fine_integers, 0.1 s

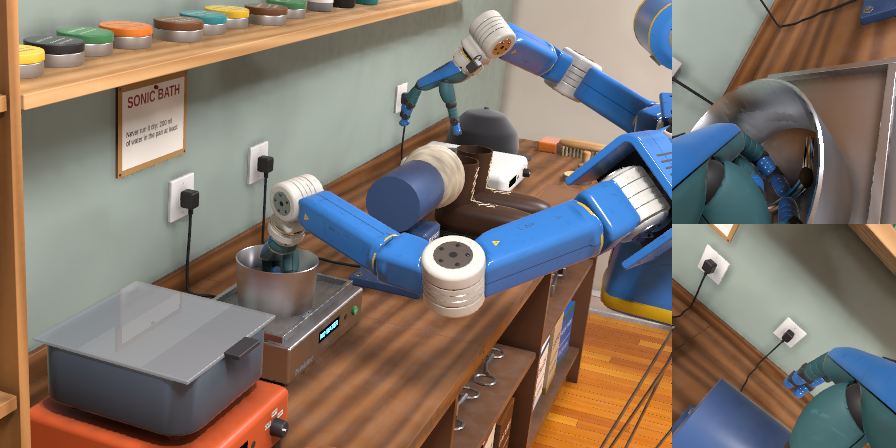R 561 -62 353, 0 0 -100, 100 0 0, 96, tips 15 -12 123, 21 106 124, 4 106 125. L 639 361 88, -18 11 -98, -84 50 21, 0, tips 18 -35 106, 19 -54 108, 7 -45 63. Camera -225 1833 812, 44 -84 -32, -87 -48 7
56078,-6249,35288,22212,22215,-43,9600,1501,-1190,12311,2123,10561,12426,403,10614,12531,63919,36112,8840,15021,-26255,-2783,0,1793,-3548,10595,1910,-5424,10759,659,-4462,6318

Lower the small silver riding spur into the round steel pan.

56102,-6280,35276,22214,22215,-22,9600,1501,-1189,12311,2123,10560,12426,403,10614,12531,63901,36031,8053,15018,-26260,-2791,0,1881,-4313,10238,2075,-4485,10155,657,-4413,6382
